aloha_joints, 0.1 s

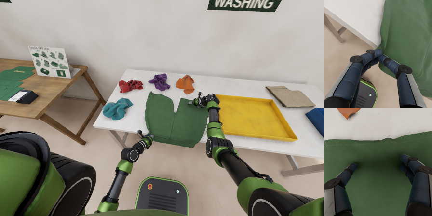R joints 4 34 58 44 -71 69, 776 -194 22, 50 -1 -87, -2 -100 1, 99, tips 0 -59 146, 12 58 147, -12 58 146. L joints -8 -34 127 41 -36 95, 422 155 29, 64 8 -76, 44 -85 28, 0, tips 0 7 145, 12 1 146, -12 -5 146. Torso joints 571. Base. Head 8 52. Camera 107 11 790, 61 9 -79, 14 -99 0
[-0.133, -0.586, 2.210, 0.708, -0.632, 1.664, 0.00, 0.000, 0.007, 0.145, 0.012, 0.001, 0.146, -0.012, -0.005, 0.146, 0.070, 0.588, 1.018, 0.770, -1.238, 1.201, 0.79, 0.000, -0.059, 0.146, 0.012, 0.058, 0.147, -0.012, 0.058, 0.146, 0.571, 0.000, 0.000, 0.000, 0.140, 0.907]

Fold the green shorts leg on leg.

[-0.173, -0.580, 2.206, 0.662, -0.607, 1.718, 0.00, 0.000, -0.007, 0.138, 0.012, 0.012, 0.141, -0.012, 0.007, 0.141, 0.069, 0.652, 0.903, 0.798, -1.226, 1.124, 0.79, 0.000, -0.059, 0.146, 0.012, 0.058, 0.147, -0.012, 0.057, 0.147, 0.571, 0.000, 0.000, 0.000, 0.140, 0.907]
